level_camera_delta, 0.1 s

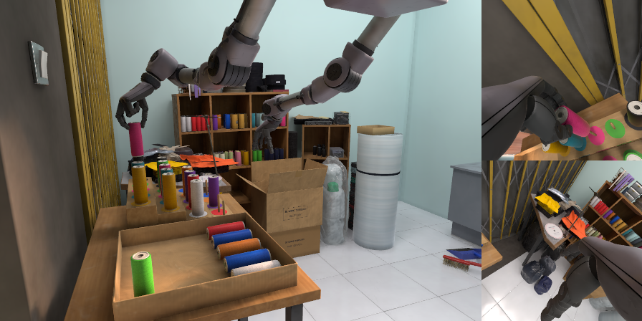R 93 236 1364, 0 100 0, -55 0 84, 96, tips 15 -12 123, 26 105 124, 5 106 125, -16 106 122, -40 102 103. L -350 89 1034, 0 100 0, 90 0 44, 31, tips 15 -23 124, 22 -69 125, 5 -69 125, -12 -43 56, -28 -40 51. Base. Camera 420, 0 20 98, 100 2 0

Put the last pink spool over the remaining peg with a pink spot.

R500500500500500500500 L500536500501500500485t502483496i499509498m500508497r500500500l500501500
